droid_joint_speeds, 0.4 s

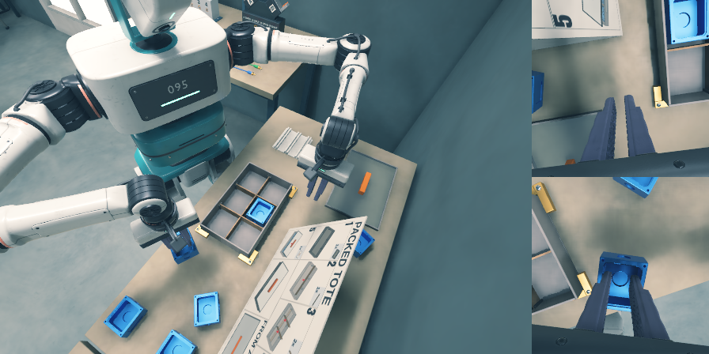R joints 99 46 -101 123 -88 82 -98, 369 -168 966, 0 0 -100, -11 -99 0, 25. L joints 95 47 -95 103 93 -88 -11, 461 215 983, 0 0 -100, -92 -39 0, 13. Torso joints 408. Base. Camera 666 -146 1629, -43 36 -83, 59 80 4

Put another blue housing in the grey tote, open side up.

[0.01, -0.40, 0.11, 0.07, 0.07, 0.03, 0.47, 0.77, 0.00, 0.00, 0.00, 0.00, 0.00, 0.00, 0.00, 0.90, -0.001, 0.000, 0.000, 0.000]
